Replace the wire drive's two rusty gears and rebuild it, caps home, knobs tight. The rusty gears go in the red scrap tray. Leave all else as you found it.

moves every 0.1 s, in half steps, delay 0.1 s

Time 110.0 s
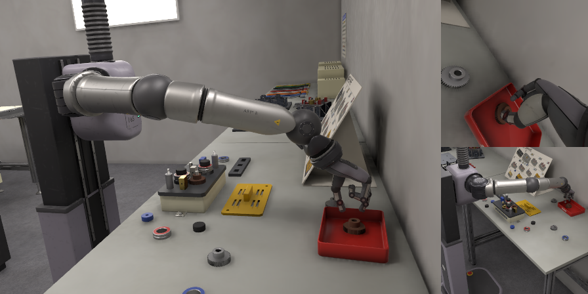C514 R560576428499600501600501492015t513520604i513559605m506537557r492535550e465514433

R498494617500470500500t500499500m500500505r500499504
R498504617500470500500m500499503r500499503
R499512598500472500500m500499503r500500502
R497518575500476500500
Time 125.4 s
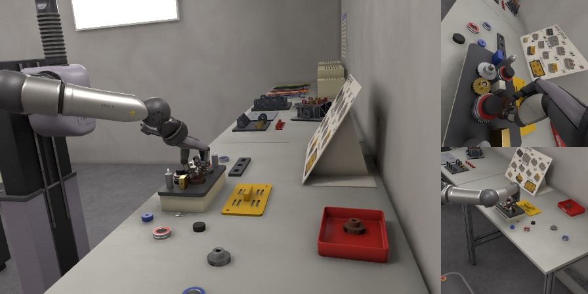C514 R478569474499600501584500555008t513525604i513554605m506537557r492534551e390508439

R500434500
R505428496500504500500m500500498r500501498
R520440482500514500500
R543458464500528500500m500501498
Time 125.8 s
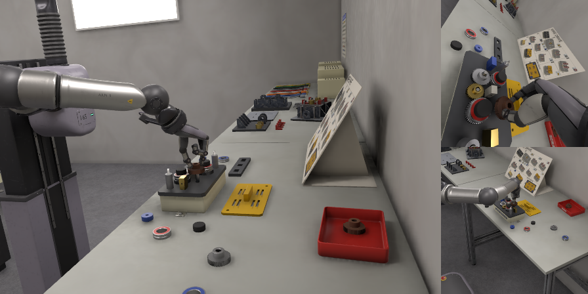C514 R478559473499600501584500554008t513524604i513554605m506537554r492534549e389504439

R565478447500538500500
R577494436500544500500r500501499
R580506431498546499500e555500525
R579516430498548499500e556506528
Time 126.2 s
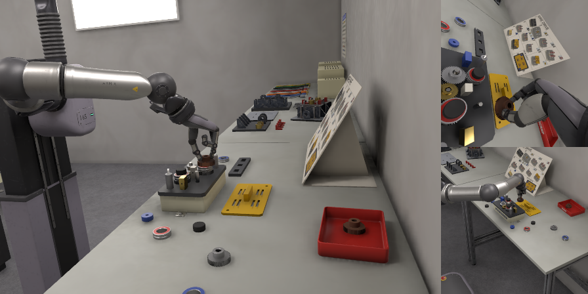C514 R489556464499600502594501535009t513524604i513554605m506538553r492535548e396502443

R577522429498548499500e561514531
R576528431498550499500
R574536434498550499500
R571546437498550499500
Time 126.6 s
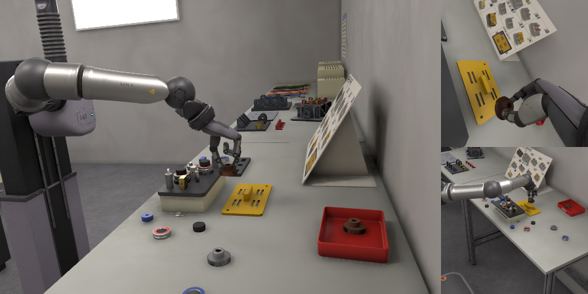C514 R502560452499600502600501508009t513524604i513554605m506538552r492536547e407504449

R562552448498544499500
R547552462498536499500
R529540479498526499500
R514524490
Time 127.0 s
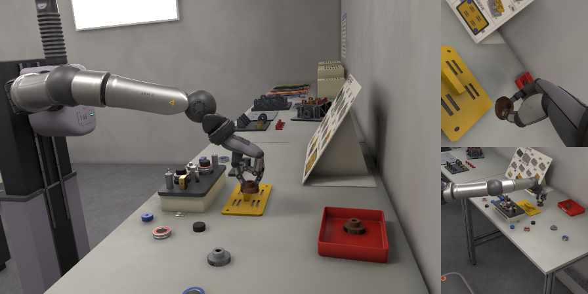C514 R512568444499600502599501484009t513524604i513554605m506538552r492536547e416510457

hold
hold
hold
hold
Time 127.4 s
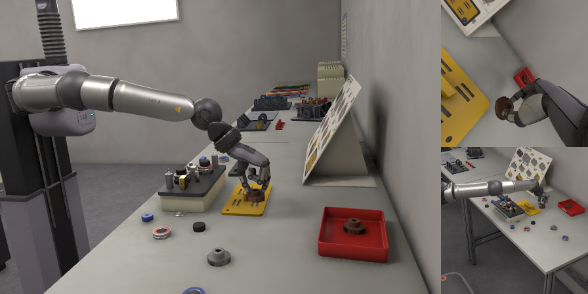C514 R513571443499600502598501479009t513524604i513554605m506538552r492536547e418511458

B503499500
B512495500
B525489500
B537483500
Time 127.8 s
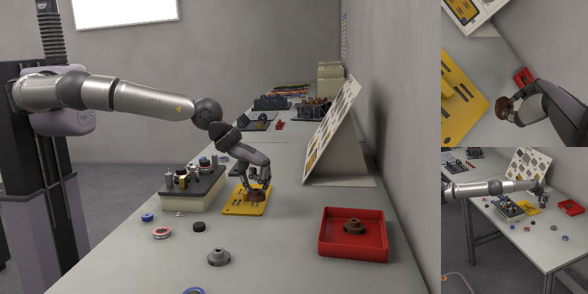C514 R515570441500600501598500479009t513524604i513553605m506538552r492536547e422511455

B547479500
B554476500
B558474500
B558473499
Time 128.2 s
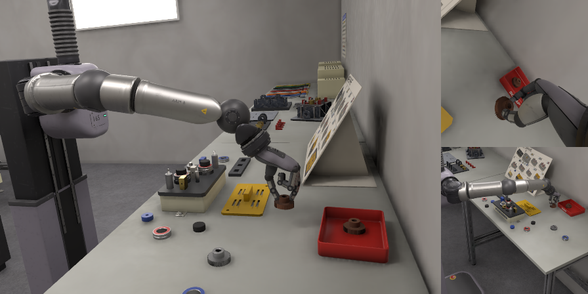C514 R532571427500600501598501479009t513524604i513553605m506538552r492536547e440511440

B555475499
B549478500
B540483500
B528488500
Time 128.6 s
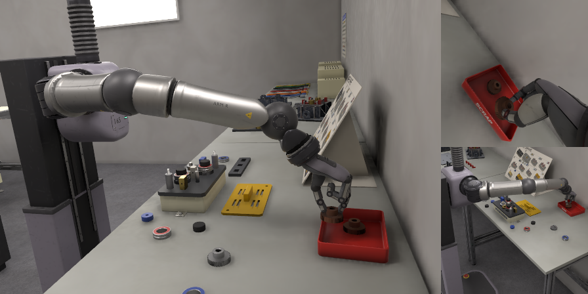C514 R551571410499600502598501479009t513524604i513554605m506538552r492536547e457511425

B515494500
hold
hold
hold
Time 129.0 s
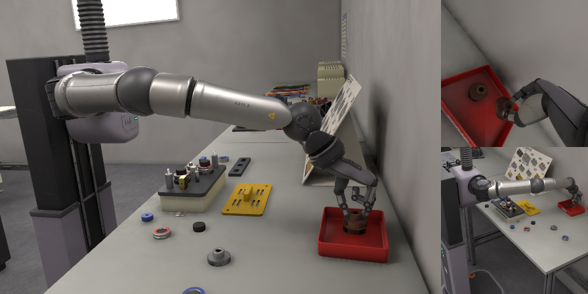C514 R555571407500600501598501479009t513524604i513553605m506538552r492536547e460511422

hold
hold
hold
hold
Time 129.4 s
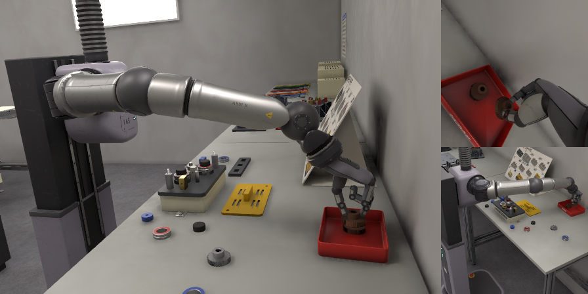C514 R555571407499600501598501479009t513524604i513554605m506538552r492536547e460511423

hold
hold
R499502502
R496526502
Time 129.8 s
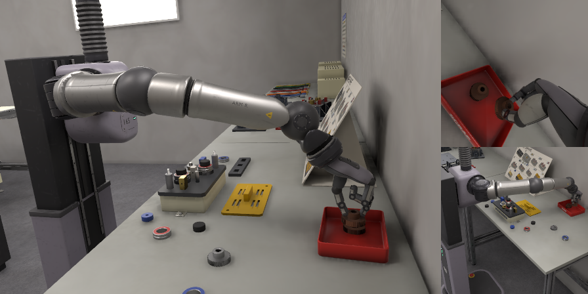C514 R555571407500600501598501479009t513524604i513553605m506538552r492536547e460511422

R494550501
R494562501
R496558499
R497538501
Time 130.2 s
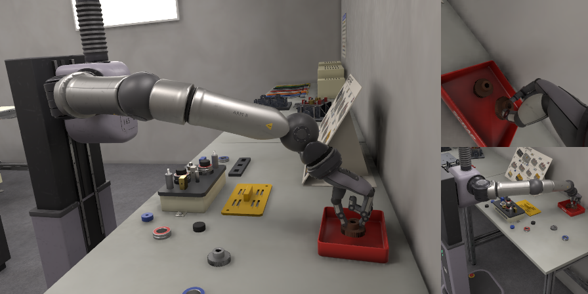C514 R555577407499600502598501479009t513524604i513553605m506538552r492536547e461515423

hold
hold
hold
hold
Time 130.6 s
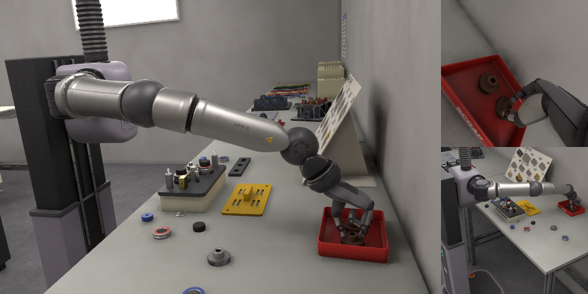C514 R555582407500600501598501479009t513524604i513553605m506538552r492536547e461517424

R498502503t500507498i501493498
Rt500502500i500498500
R499502502t500499500i500501500
R499498502t500498500i500502500
R497476501500502500500t500497500i500503500
R492452494500504500500t500497500i500503500
R479438471500510500500t500498500i500502500
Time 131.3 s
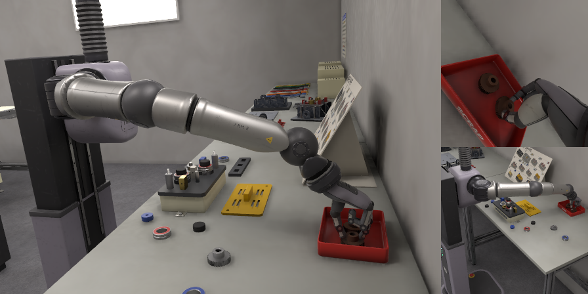C514 R555581407500600501598501479013t513522604i513556605m506538552r492536547e461515423

R464442447500518500500i500502500m500499504r500499504
R449460418500526500500t500499500i500502500m500498506e459474460
R443478401500530500500m500499507r500499505
R439492391500532500500m500500505r500499504
